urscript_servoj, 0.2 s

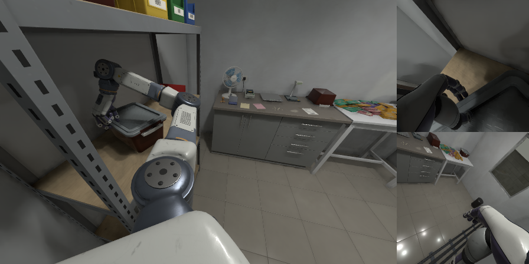R joints 130 12 -77 90 -87 103 -101, 449 38 371, 0 0 -100, 100 0 0, 96, tips 15 -12 123, 21 106 124, 4 106 125, -13 107 122, -28 104 102. L joints 86 65 71 85 -107 -98 60, -113 698 143, 16 16 -97, 82 54 22, 29, tips 15 -24 125, 23 -68 126, 6 -67 126, -10 -40 66, -21 -39 60. Torso joints 868. Base. Camera 80 81 464, 28 76 -59, 94 -34 0
servoj([2.2672, 0.2123, -1.3448, 1.5709, -1.5202, 1.8060, -1.7710]) # right
rq_move(0) # right
set_thumb([0.015, -0.012, 0.123]) # right
set_index([0.021, 0.106, 0.124]) # right
set_middle([0.004, 0.106, 0.125]) # right
set_ring([-0.013, 0.107, 0.122]) # right
set_little([-0.028, 0.104, 0.102]) # right
servoj([1.5096, 1.1383, 1.2378, 1.4809, -1.8753, -1.7145, 1.0429]) # left
rq_move(178) # left
set_thumb([0.015, -0.024, 0.125]) # left
set_index([0.023, -0.068, 0.126]) # left
set_middle([0.006, -0.067, 0.126]) # left
set_ring([-0.010, -0.040, 0.066]) # left
set_little([-0.021, -0.039, 0.060]) # left
set_torso([0.868])
set_base([0.000, 0.000, 0.0000])

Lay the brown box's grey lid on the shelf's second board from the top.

servoj([2.2678, 0.2107, -1.3447, 1.5701, -1.5200, 1.8064, -1.7704]) # right
servoj([1.5087, 1.1381, 1.2414, 1.4784, -1.8763, -1.7126, 1.0455]) # left
rq_move(222) # left
set_thumb([0.015, -0.031, 0.124]) # left
set_index([0.023, -0.067, 0.125]) # left
set_base([0.000, 0.000, 0.0001])
